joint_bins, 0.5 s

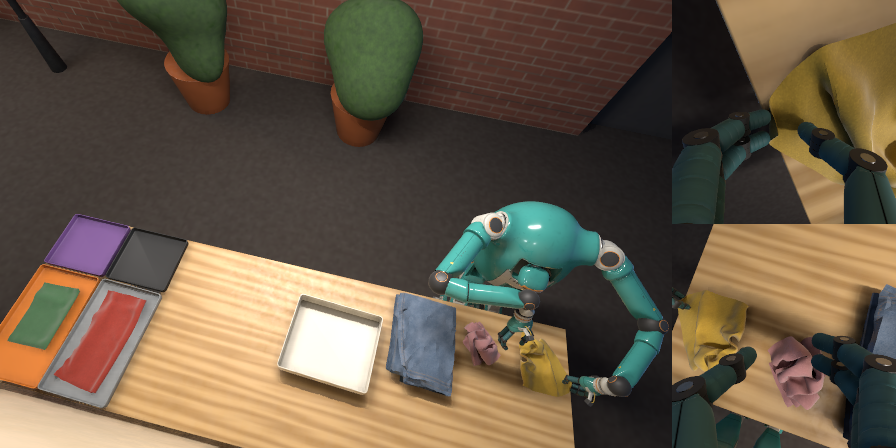R joints 80 50 -51 126 -110 93 -22, 425 -60 1051, 43 20 -88, 36 -93 -4, 52, tips 0 -35 145, 12 34 146, -12 34 147. L joints 51 59 -48 87 -98 83 -77, 466 292 820, -6 -18 -98, -33 -93 19, 26, tips 0 22 146, 12 -21 146, -12 -21 146. Torso joints 487. Base. Camera 886 -731 2483, -48 -7 -87, -24 97 5

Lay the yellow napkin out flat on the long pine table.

128 128 128 128 128 128 128 107 128 128 128 128 128 128 128 128 128 133 126 118 141 106 132 149 53 128 128 128 128 127 128 128 128 128 128 128 128 128
